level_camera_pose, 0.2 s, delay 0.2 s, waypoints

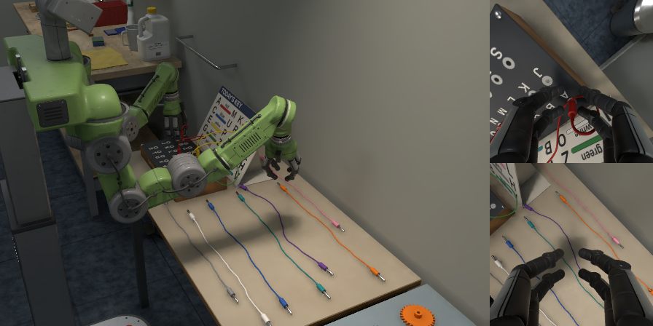R 123 845 1447, 8 94 32, 97 0 -24, 21, tips 18 -18 147, 18 19 146, -18 18 147, -18 -19 146. L -262 976 1979, 11 99 -4, 31 0 95, 21, tips 18 18 147, 18 -19 147, -18 -19 147, -18 18 147. Base. Camera 1051, 0 49 87, 100 -1 0
R531711612508594532597500476021t500500500i500500500m500500500r500500500 L434744745511599496531500595021t500500500i500500500m500500500r500500500 B500500500

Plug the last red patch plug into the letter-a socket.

R531711612508594533597500476021m500501500r500499500 L434744745512599496531500595010t500495500i500506500m500505500r500495500 B499499500
